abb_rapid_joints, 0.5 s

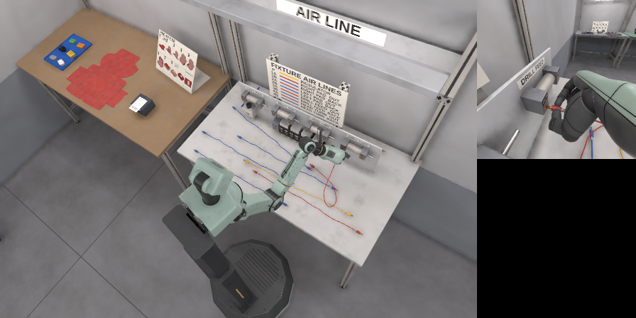R joints -4 28 98 -33 -88 85, 768 -59 183, 56 10 -82, 18 -98 0, 0, tips 21 41 129, 25 67 131, 8 54 75, -14 52 67. Torso joints 698. Base. Camera -129 -599 1925, 24 46 -86, 73 -67 -15
MoveAbsJ [-3.9,28.1,97.9,-33.2,-88.3,84.8], vmax, fine, tool0;
g_MoveTo 0.4;
Set_thumb [21.3,41.0,128.7];
Set_index [24.5,67.0,131.0];
Set_middle [8.2,54.0,75.3];
Set_ring [-13.7,51.9,67.2];
Set_torso [697.7];
Set_base [0.0,0.0,0.0];

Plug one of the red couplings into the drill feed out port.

MoveAbsJ [-3.9,28.7,97.1,-33.2,-88.0,85.0], vmax, fine, tool0;
Set_thumb [22.3,47.9,125.8];
Set_index [25.6,60.1,127.3];
Set_middle [8.1,54.0,75.2];
Set_ring [-13.6,52.0,67.2];
